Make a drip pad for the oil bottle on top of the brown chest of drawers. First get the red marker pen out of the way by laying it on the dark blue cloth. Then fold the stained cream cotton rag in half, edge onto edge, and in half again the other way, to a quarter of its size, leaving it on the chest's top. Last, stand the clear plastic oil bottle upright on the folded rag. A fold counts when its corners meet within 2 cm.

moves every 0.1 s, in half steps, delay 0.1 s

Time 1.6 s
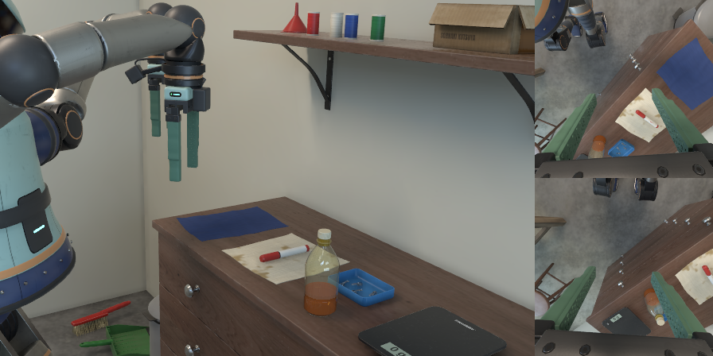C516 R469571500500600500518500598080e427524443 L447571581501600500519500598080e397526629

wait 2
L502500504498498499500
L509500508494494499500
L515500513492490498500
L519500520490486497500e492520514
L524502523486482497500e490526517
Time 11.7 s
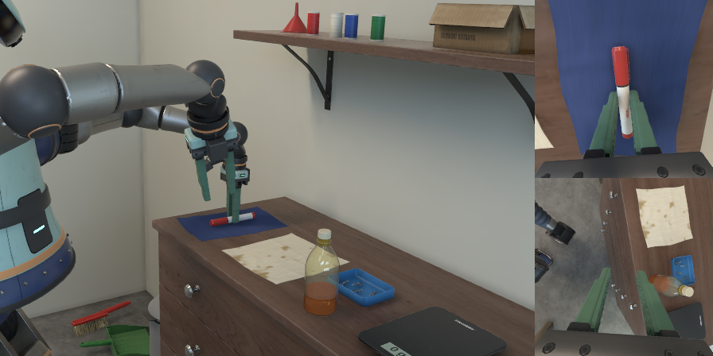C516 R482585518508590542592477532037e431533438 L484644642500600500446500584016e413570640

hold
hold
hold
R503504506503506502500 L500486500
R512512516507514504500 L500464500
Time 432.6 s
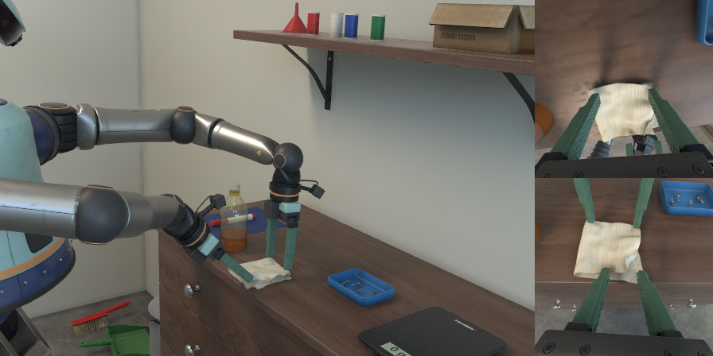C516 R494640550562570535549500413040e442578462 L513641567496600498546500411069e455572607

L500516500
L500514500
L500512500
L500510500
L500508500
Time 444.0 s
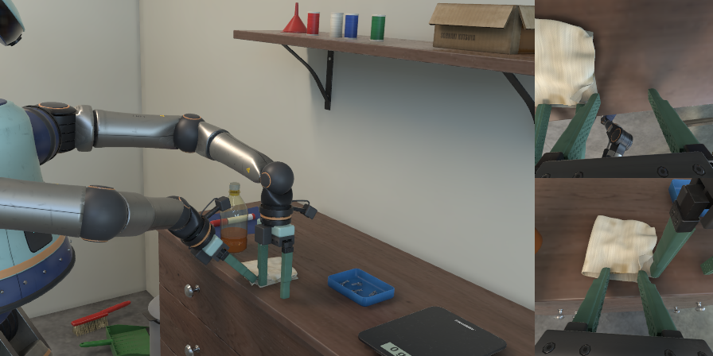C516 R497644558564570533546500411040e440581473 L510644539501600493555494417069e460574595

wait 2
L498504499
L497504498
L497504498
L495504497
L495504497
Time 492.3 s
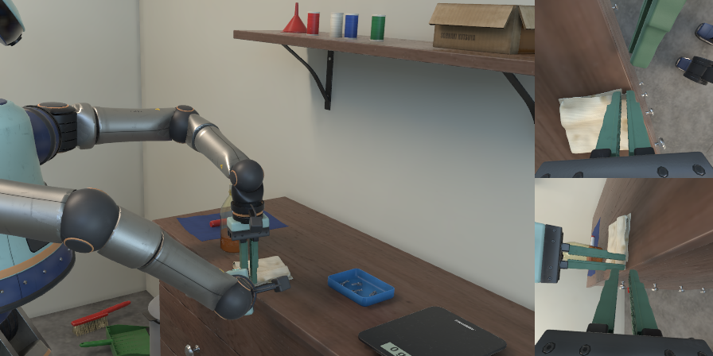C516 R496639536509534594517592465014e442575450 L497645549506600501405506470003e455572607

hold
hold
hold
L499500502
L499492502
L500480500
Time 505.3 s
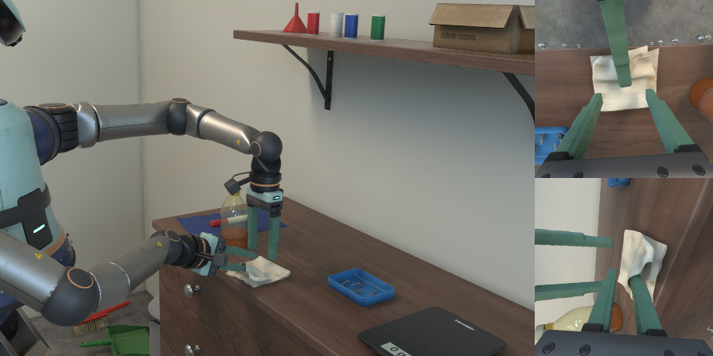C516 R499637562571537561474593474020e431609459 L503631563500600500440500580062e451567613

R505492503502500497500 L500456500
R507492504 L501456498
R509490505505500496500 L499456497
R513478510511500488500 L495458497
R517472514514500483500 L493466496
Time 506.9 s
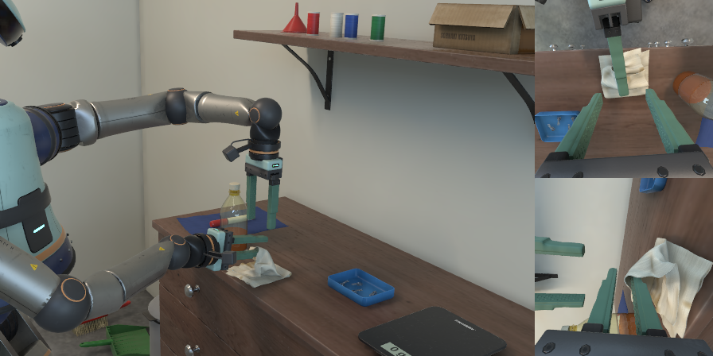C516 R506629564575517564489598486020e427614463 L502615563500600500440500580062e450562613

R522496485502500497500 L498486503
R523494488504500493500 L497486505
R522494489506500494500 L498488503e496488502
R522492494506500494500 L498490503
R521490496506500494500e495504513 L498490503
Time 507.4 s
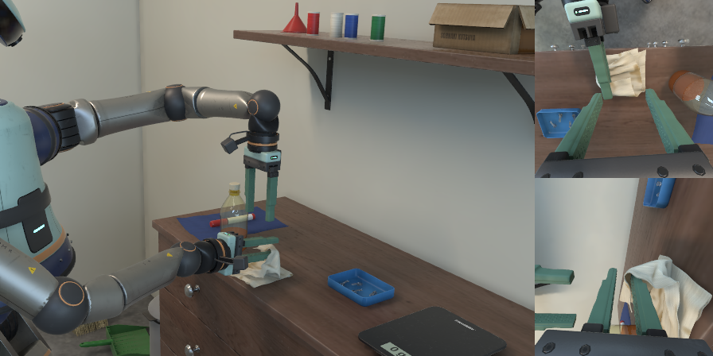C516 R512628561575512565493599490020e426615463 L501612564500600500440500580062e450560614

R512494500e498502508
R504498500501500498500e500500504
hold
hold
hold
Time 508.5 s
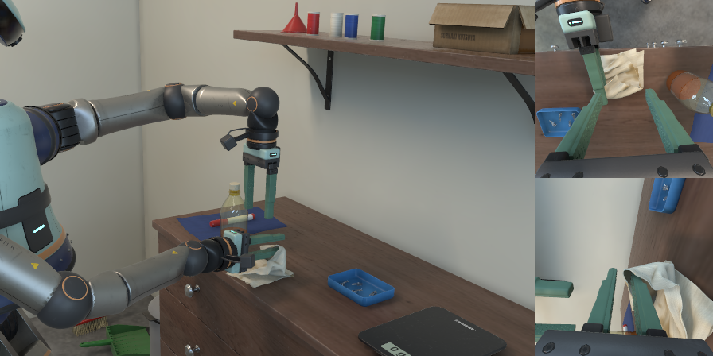C516 R515625562575512565494599490020e427614465 L501610565500600500440500580062e449559614

R512486519493500508500 L493488508
R515486518 L493488508
R514488520 L492488509
R515492522 L491488511
R516494521 L494490510
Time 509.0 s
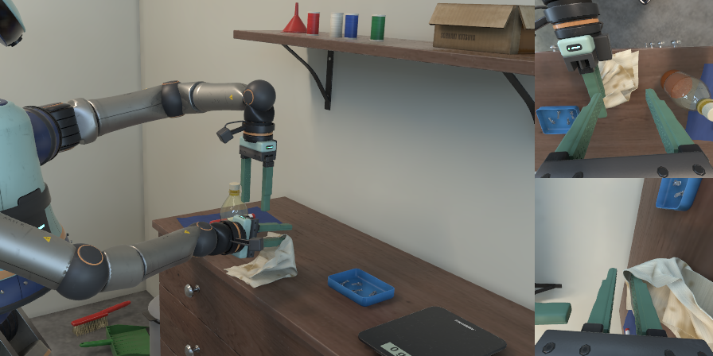C516 R519622568575517564489598486020e432603472 L498607567500600500440500580062e447558617

R511498513 L496494507
hold
hold
hold
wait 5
L503500499500486500460
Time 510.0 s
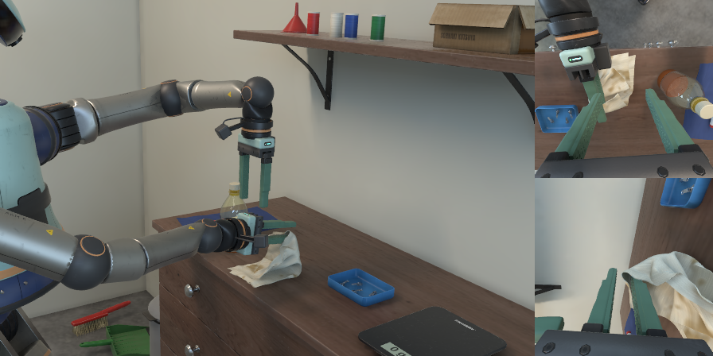C516 R520622570575517564489598486020e432602475 L498606568500600500440500580062e446558617

L503500499500472500460
L503500499500466500460
L503500499500464500460
L503500499500464500460
L505500498500464500467
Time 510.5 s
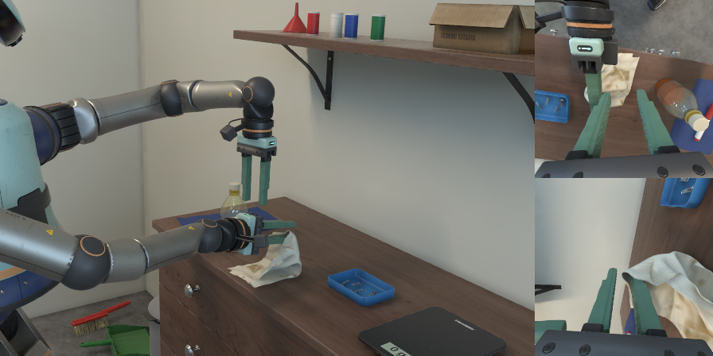C516 R520622569575517564489598486020e432602475 L498606568500600500423500564033e447558617

L505500498500466500500
L503500499501466503500
L503500499501464503500
L503500499500464500500
L503500499500466500500
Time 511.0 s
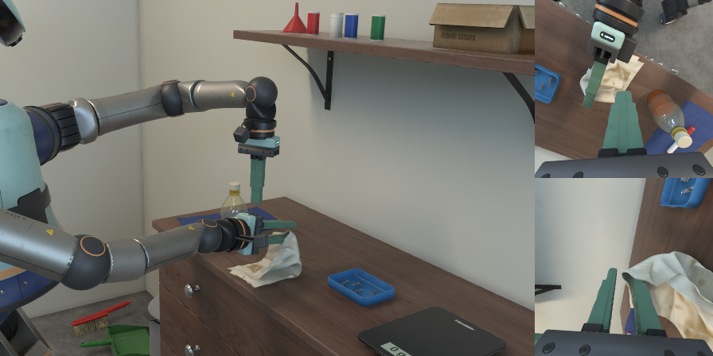C516 R520622569575517564489598486020e432602475 L500606568499600500406500534000e448558616

L503500499500466500500
L504504500502464501500
L504508500502464501500
L504512498500464500500e501498498
L504514498500466500500e501498498
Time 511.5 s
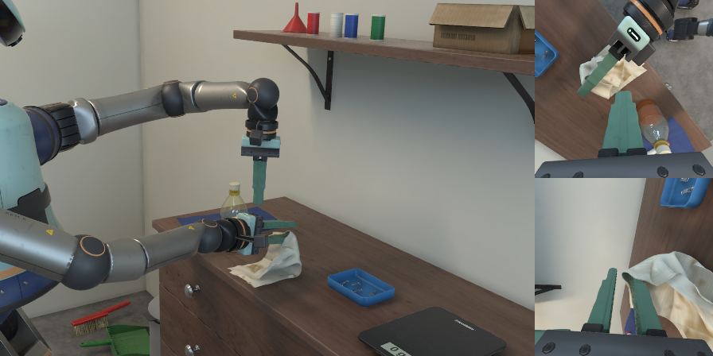C516 R520622569575517564489598486020e432602475 L500607568500600500400500501000e448558615

L504514498500466500500e500502500
L504514498500466500500e500500500
L504514498500466500500e500502500
L504514498500464500500
L504516498502464501500
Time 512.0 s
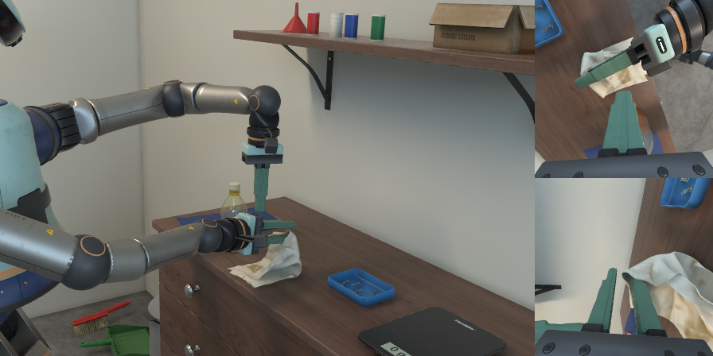C516 R520622569575517564489598486020e432602475 L502611567500600500406500465000e448558615

L504518498502466501500
L504524498500470500500
L503532499500476500500
L502548501500486500500
L503562499
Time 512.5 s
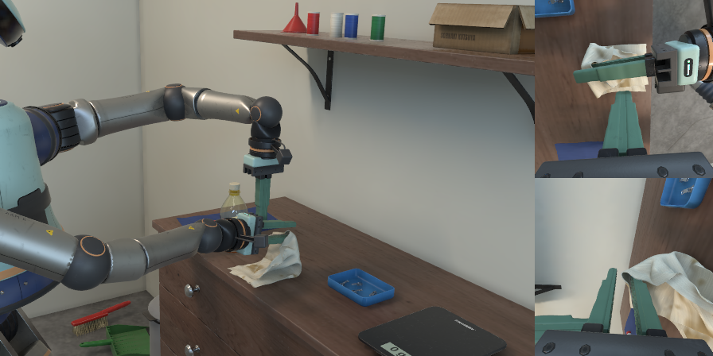C516 R520622569575517564489598486020e432602475 L502617566500600500419500442000e449560614

L502564501
L500554500
L500530500
hold
hold
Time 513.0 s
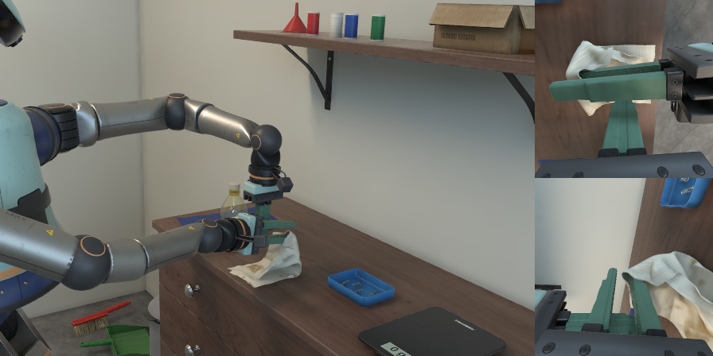C516 R520622569575517564489598486020e432602475 L503631566499600500420499440000e450566615

hold
L509494505
L515488511
L519484511501502498500
L517482510
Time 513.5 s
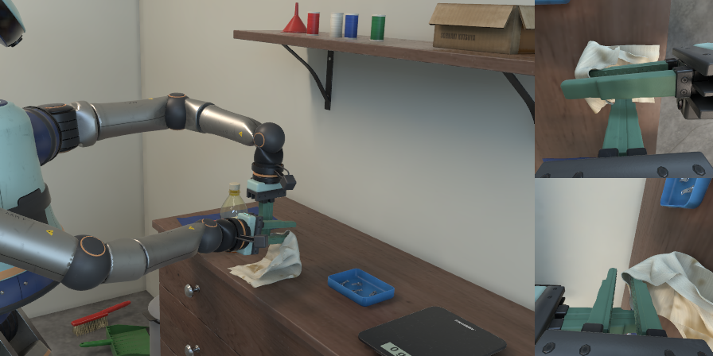C516 R520622569575517564489598486020e432602475 L505629568500600500420500440000e450565614

L516484512
L518486513
L520488514
L519490511
L512494507
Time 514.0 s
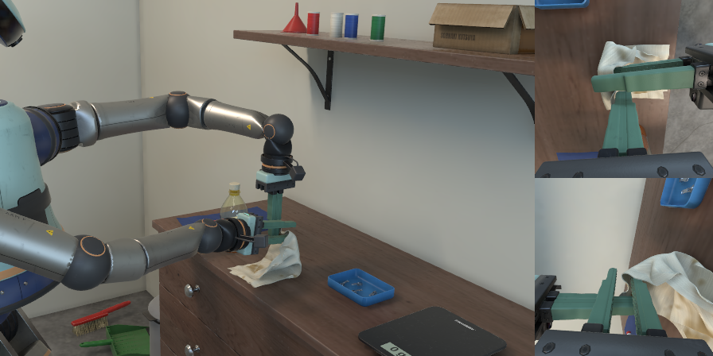C516 R520622569575517564489598486020e432602475 L510625571500600500419500441000e451564613

hold
hold
hold
hold
L509502508
L518506513500498500500
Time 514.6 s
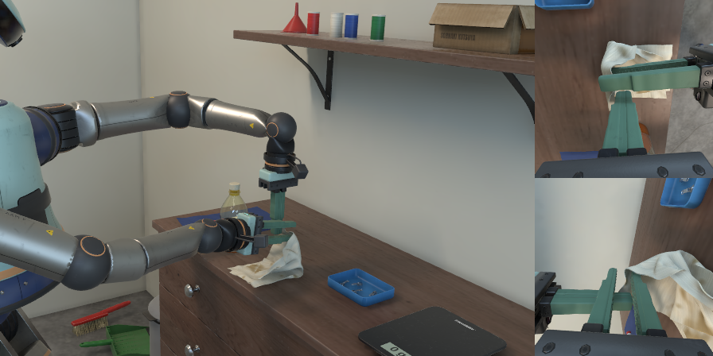C516 R520622569575517564489598486020e432602475 L512625572500600500419500441000e451564612

L518512513
L513516510
L510522506
L509526505
L509526505
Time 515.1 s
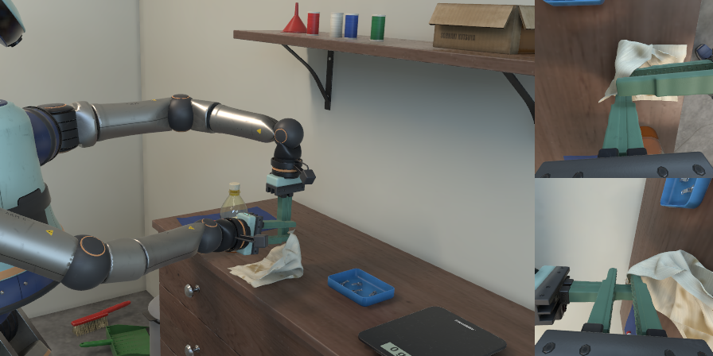C516 R520622569575517564489598486020e432602475 L515629574500600500420500440000e453566610

L509526505
L511524504
L513524505
L515520506
L516516509
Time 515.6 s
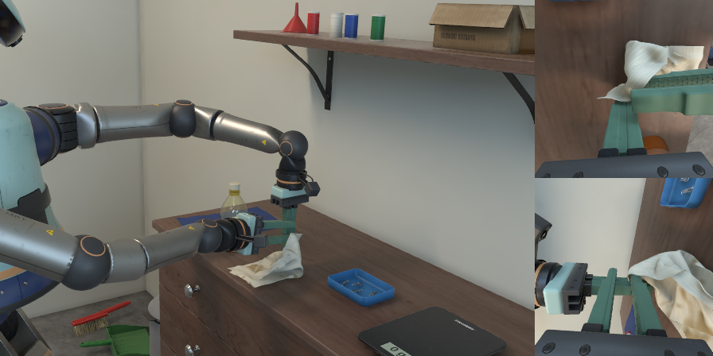C516 R520622569575517564489598486020e432602475 L519636576500600500420500440000e454569607

L510508506
hold
hold
L503490502500500500540
L505482503500500500540
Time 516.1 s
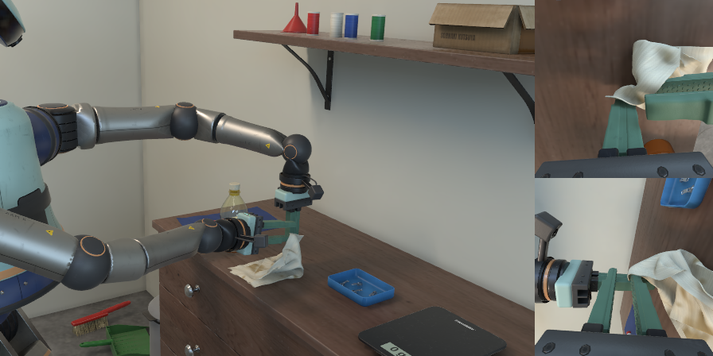C516 R520622569575517564489598486020e432602475 L520637577500600500420500440000e455570606

L506480501500500500540
L503480502500502500540
L503486502500514500540
L502494501500528500533
L503496499500534500500
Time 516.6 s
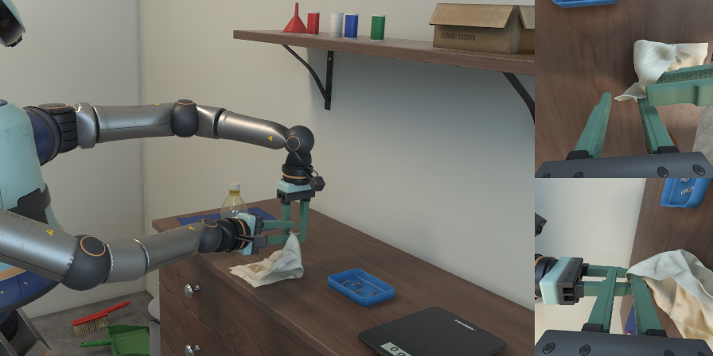C516 R520622569575517564489598486020e432602475 L521632577500600500414500449046e455568606

L503496499498534499500
L503496499498534499500
L503498499500534500500e500492496
L503500499501534498500
L502498497501534498500
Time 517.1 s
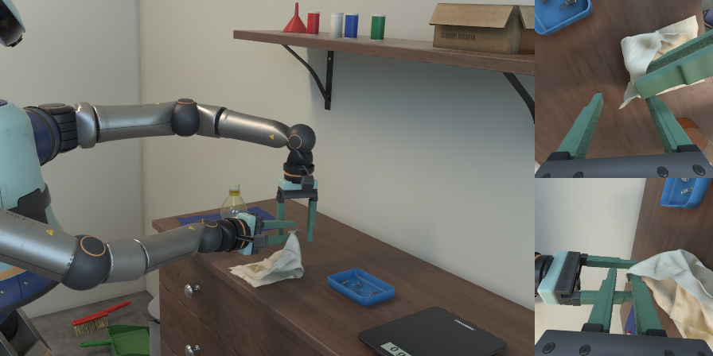C516 R520622569575517564489598486020e432602475 L522632577500600500402500480061e456567605

L502500497500534500500
L502500497500534500500
L502500497500534500500
L501500498500534500500
L501500498500534500500
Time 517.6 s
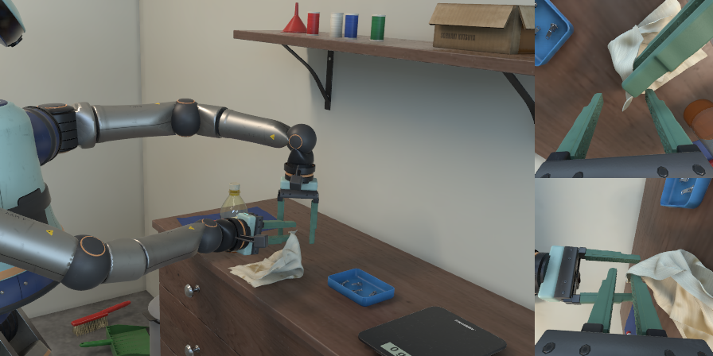C516 R520622569575517564489598486020e432602475 L523631576500600500400500509061e456567604

L502500497500534500500
L502500497500532500500
L502500497500532500500
L502500497500534500500
L500500496500534500500
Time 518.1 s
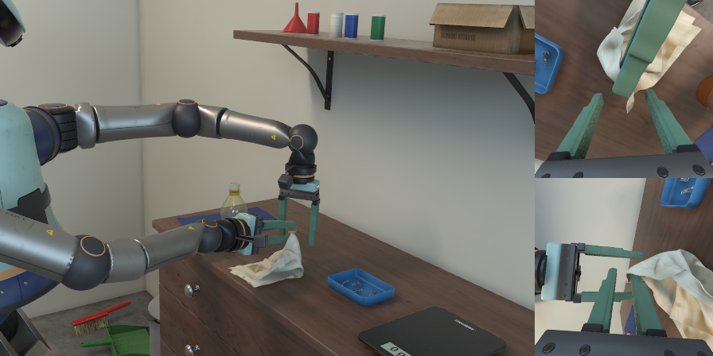C516 R520622570575517564489598486020e432602475 L523631576500600500409500540061e457567603

L500500496498534499500
L500500496498532499500
L501500498500520500500
hold
hold
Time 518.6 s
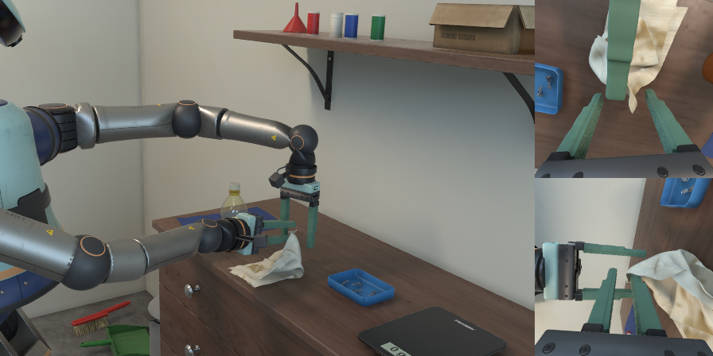C516 R520622569575517564489598486020e432602475 L523631575500600500422500562061e457568603

hold
L495496504500496500460
L491494508500494500460
L488494509500492500460
L488496509500492500460
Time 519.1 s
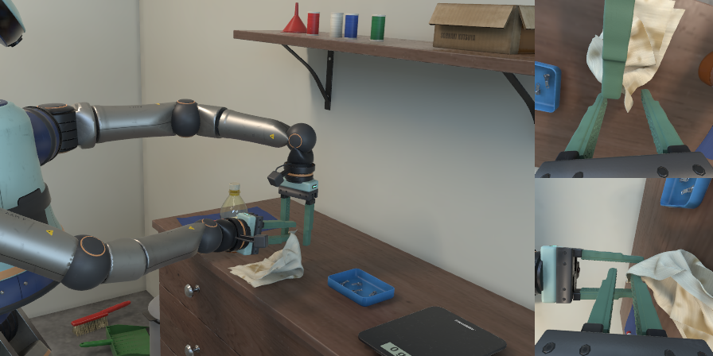C516 R520622569575517564489598486020e432602475 L522631576500600500420500560045e456567604

L493496505500496500460
hold
L500500500
hold
hold
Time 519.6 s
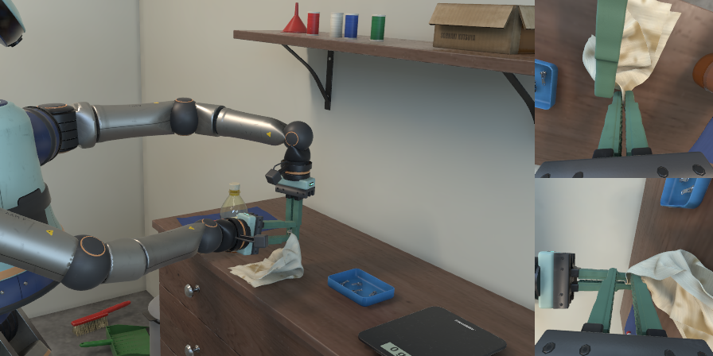C516 R520622569575517564489598486020e432602475 L521630577500600500418500558002e455567606

hold
hold
R480502486
R460506473499500502500
R452506466
R453500469498500499500
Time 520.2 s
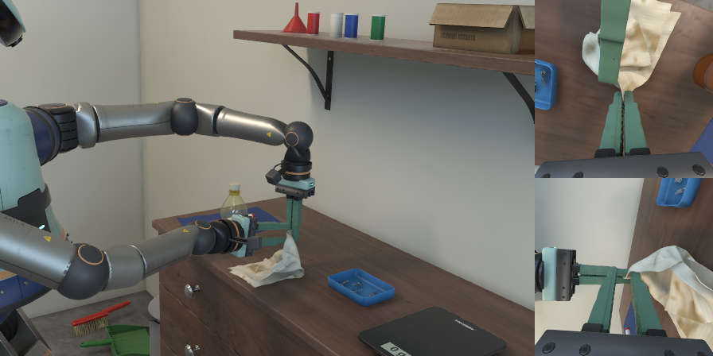C516 R515622566575518564489598486020e432606465 L521630577500600500418500558002e455567606

R458500472490498497500
R467500477482496492500
R471502482474494490500
R474504485470492488500
R477504484468492487500
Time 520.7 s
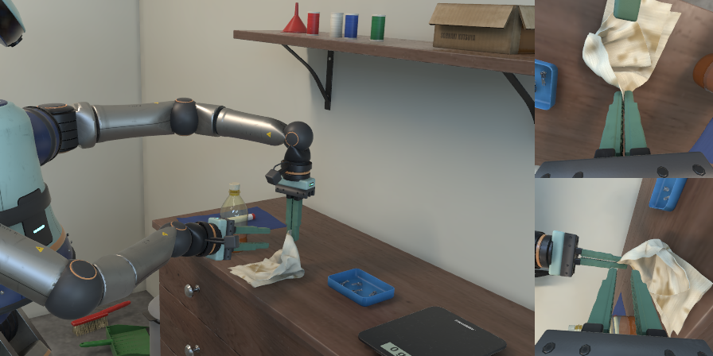C516 R505622559574522563495596473020e434604455 L521630577500600500418500558002e455567606

R475504484466494488500
R476502486467494489500
R476502486468492487500
R478504485468492487500e516452493
R483506490469490489500
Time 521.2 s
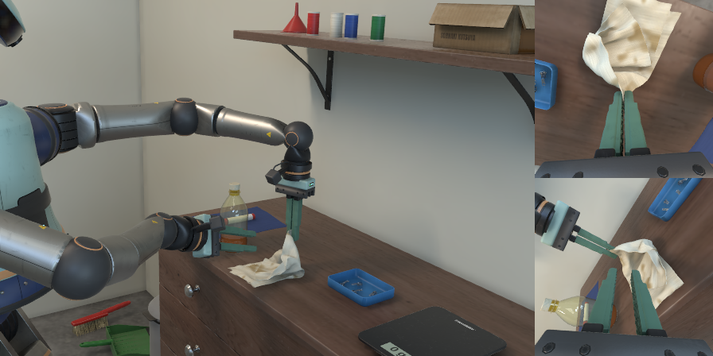C516 R497623555573532560511582443020e440590450 L521630577500600500418500558002e455567606

R489508499469488489500
R497510501470486488500
R499510502470486488500
R498510503469486489500
R497512505469484489500
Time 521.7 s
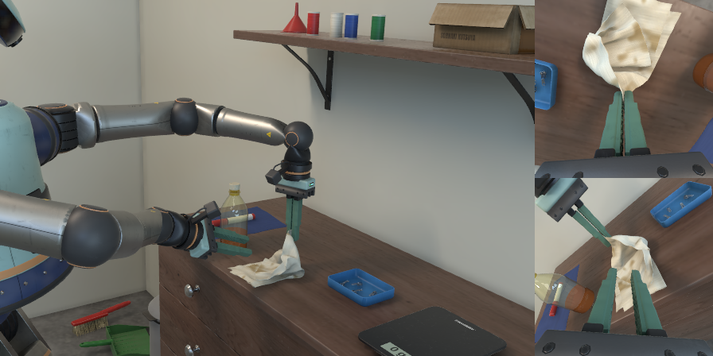C516 R495626554571540558525563426020e442581452 L521630577500600500418500558002e455567606

R500512504469484489500
R499512502469484489500
R499510502472486489500
R498510503470486488500
R498512503469486489500
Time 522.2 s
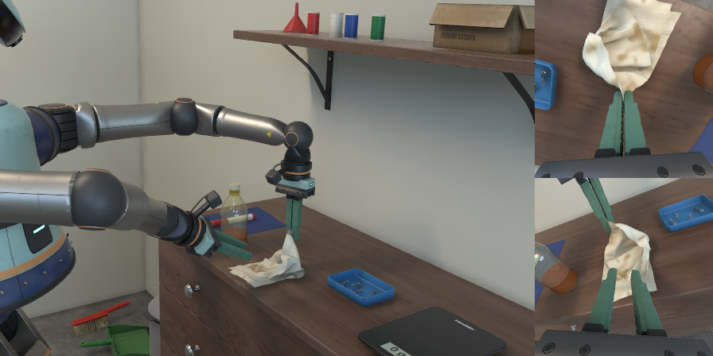C516 R495629556567549555544533417020e443567460 L521630577500600500418500558002e455567606

R499510502469486489500e497470530
R498510503470484488500e496480523
R497512505472484489500e497492521
R498510503475488491500e497496517
R500504500484494496500e499496511
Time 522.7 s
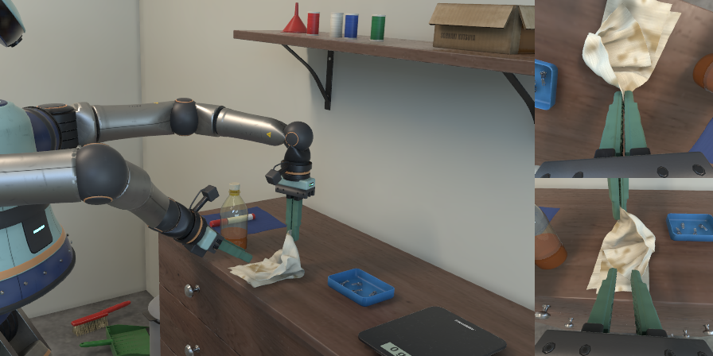C516 R494632557566556550557506418020e442563466 L521630577500600500418500558002e455567606

hold
R500500500
hold
R499502502502500501540
R501510503502500501540
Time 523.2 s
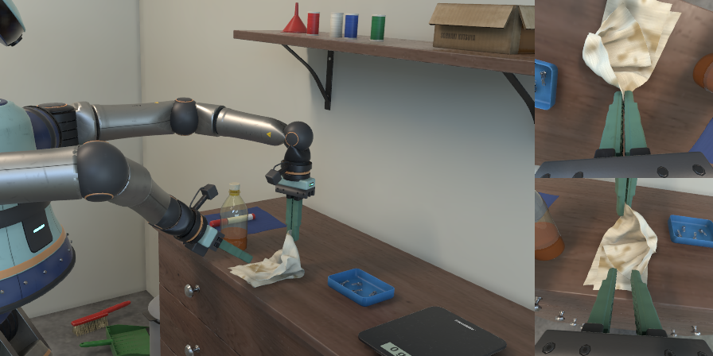C516 R494633557566558548559500420020e442562467 L521630577500600500418500558002e455567606

R504518505500500500540e502528501
R504522509501498498537e502536501
R503522506e501536498 Le500500500
R503520506e500534500
R503522506e498532499
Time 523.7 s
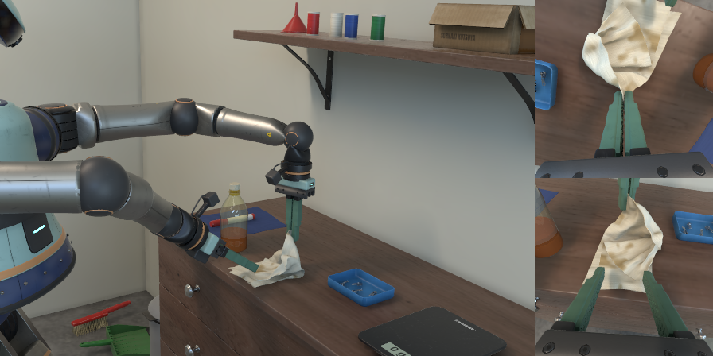C516 R495638558566557549560500420064e442571467 L521630577500600500418500558002e455567606

R503522506e498532503
R504522505e497530498
R503522502e497530498
R502518501e497526498
R500512500
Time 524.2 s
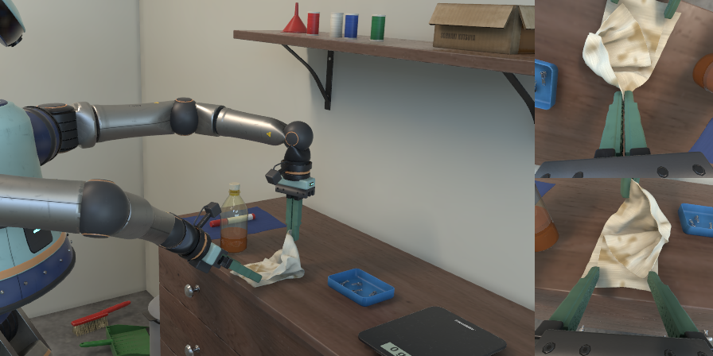C516 R496644560566557549560500420070e441579467 L521630577500600500418500558002e455567606

hold
hold
L510506506500484500500
L521510512502468501500
L525512512501464503500
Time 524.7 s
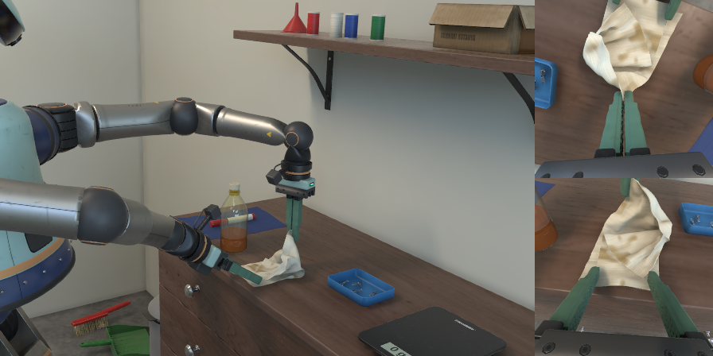C516 R496644560566556550560501420070e441580467 L522631578500600500414500551002e456567604

L525510512500464500500
L523510513501464498500
L517512514500464500500
L512514511500462500500
L509512512500464500500
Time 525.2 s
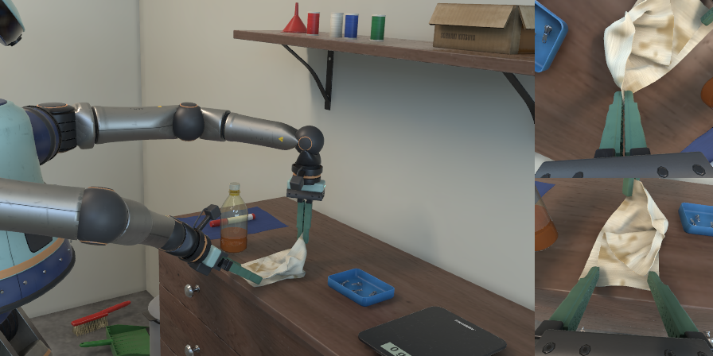C516 R496644560566556550560501420070e441580467 L527634581500600500402500518002e459569599

L508512514502464501500
L507512511500464500500
L507512511500464500500
L506512515500462500500
L502512513502464501500
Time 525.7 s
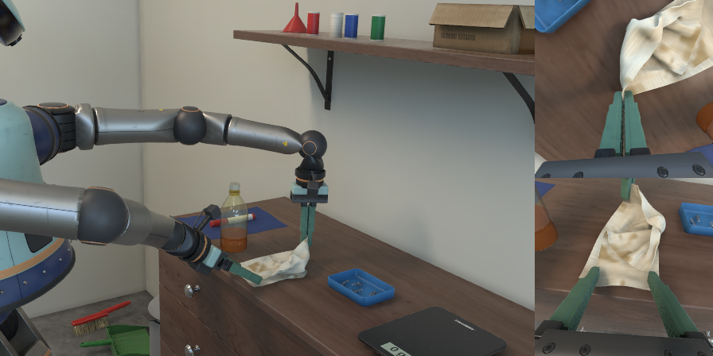C516 R496644560566556550560501420070e441580467 L529637584500600500401499484002e459571597

L500512512502464501500
L499510511500464500500
L497510510500464500500
L497510510500464500500
L497510510500464500500
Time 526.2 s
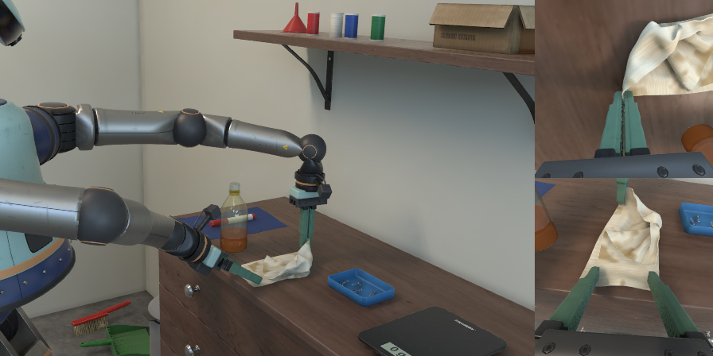C516 R496644560566556550560501420070e441580467 L529640587499600500413500451002e459572599

L494510510500464500500
L494510510500464500500
L497508510502466501500
L498508508502468501500
L499506506500480500500
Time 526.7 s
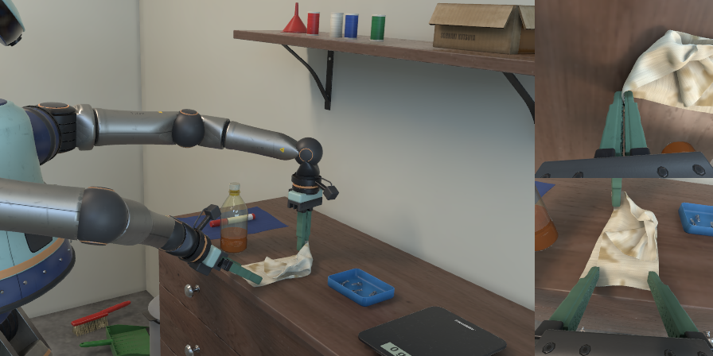C516 R496644560566556550560501420070e441580467 L528642589500600500431500427002e458573601

hold
hold
L501500498
hold
hold
L502504505500490500500
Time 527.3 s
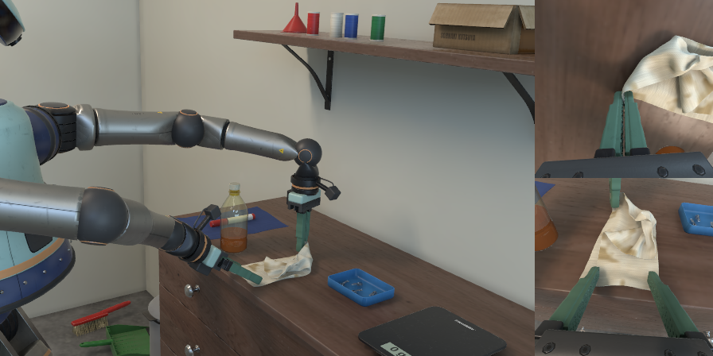C516 R496644560566556550560501420070e441580467 L527642590500600500438500422002e457573602

L499508511500480500500
L498510512500476500500
L500508512500478500500
L501506507500486500500
hold
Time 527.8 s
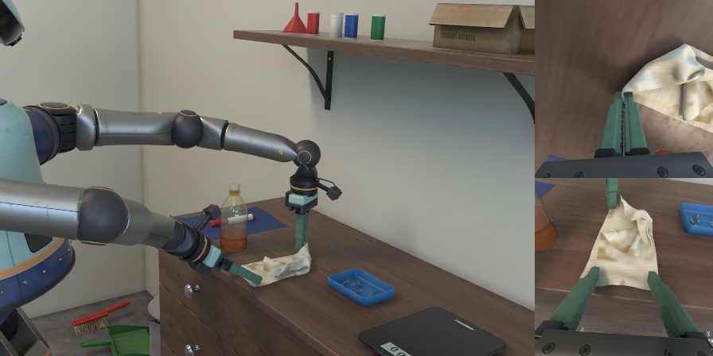C516 R496644560566556550560501420070e441580467 L527644592500600500451500413002e457574603

hold
hold
L510502515509500492512
L520502530516502484500
L527502538519500483500
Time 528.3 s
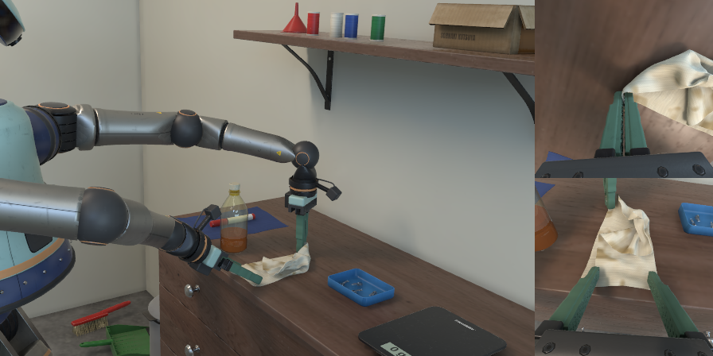C516 R496644560566556550560500420070e441580467 L529644595506600505452507412002e456573605

L529498542517500487500
L527488538509500492500
L520478530
L512466507500504500500
L503458490498508503500
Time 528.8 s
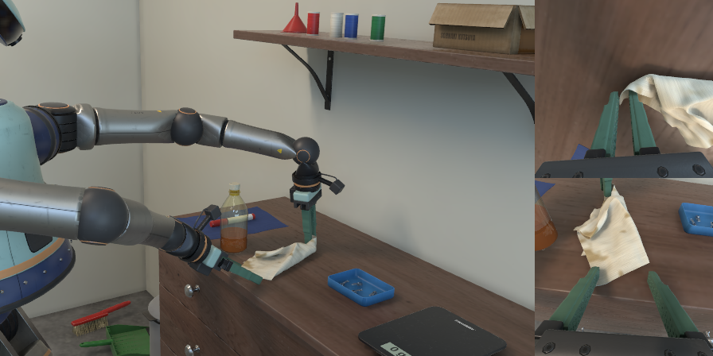C516 R496644560566556550560501420070e441580467 L534640603512599512452517414014e456572604

L498460476495514504500
L494464467493520508500
L493466464494522510500
L495466460492522509500
L492466461492524509500
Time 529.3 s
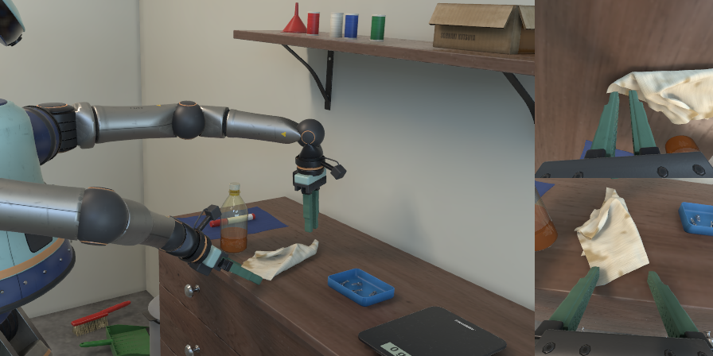C516 R496644560566556550560501420070e441580467 L533629594506600505437508423014e458567601

L492466461492524509500
L492470461495522509500
L491478458496520507500
L486488455496518502500
L484498452499516502500
